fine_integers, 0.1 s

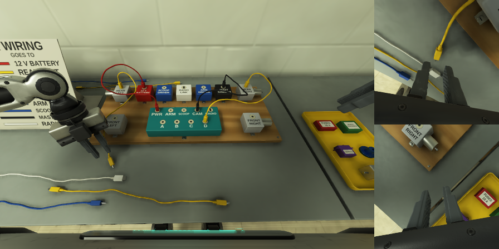R 363 -395 201, 16 26 -95, 84 -54 0, 21. L 300 256 67, -29 -18 -94, 53 -85 0, 22. Base. Head 0 53. Camera 114 0 449, 60 0 -80, 0 -100 0
36299,-39520,20141,-26073,-14147,-4051,2097,29991,25624,6738,28878,8363,-5025,2195,0,0,0,3,9293

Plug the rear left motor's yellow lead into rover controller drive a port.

36299,-39511,20147,-26072,-14148,-4045,2097,29293,25204,3905,28788,8484,-5064,2195,8,4,1,3,9281
